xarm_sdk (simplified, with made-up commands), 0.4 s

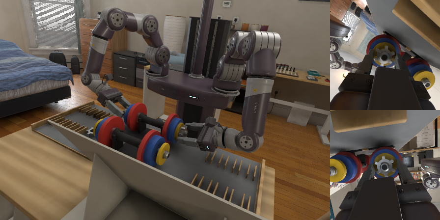R 383 -142 82, 3 90 -44, -100 0 -6, 62. L 389 135 81, -14 -94 -32, 91 0 -41, 57. Base. Camera 979 330 455, -81 -39 -43, -47 88 9
right.set_servo_cartesian([383.0, -142.0, 81.6, -171.5, 63.8, -82.3])
right.set_gripper_position(562)
left.set_servo_cartesian([389.1, 135.4, 80.5, -128.0, 58.9, 137.8])
left.set_gripper_position(518)
base.move(0.0, 0.0, 0.0)

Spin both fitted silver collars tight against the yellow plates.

right.set_servo_cartesian([382.8, -142.2, 81.6, -171.6, 63.8, -82.3])
right.set_gripper_position(200)
left.set_servo_cartesian([388.5, 135.0, 80.3, -128.1, 59.0, 137.7])
left.set_gripper_position(156)
base.move(0.0, 0.1, 0.0)
